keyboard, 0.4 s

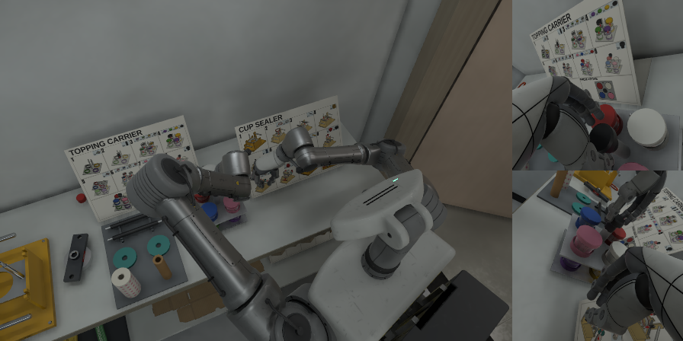R 26 1091 734, 0 100 0, -100 0 -9, 11, tips 16 37 134, 26 64 135, 7 64 135, -11 44 71. L -155 1037 681, 2 100 1, 92 -1 -38, 50, tips 13 -18 134, 25 -84 136, 7 -84 135, -11 -43 71. Base. Camera 1203, -1 81 59, 100 1 0

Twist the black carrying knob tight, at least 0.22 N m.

L> d2 f1 q31 x11 thumb 2 -6 0 index -1 6 0 middle 0 3 0
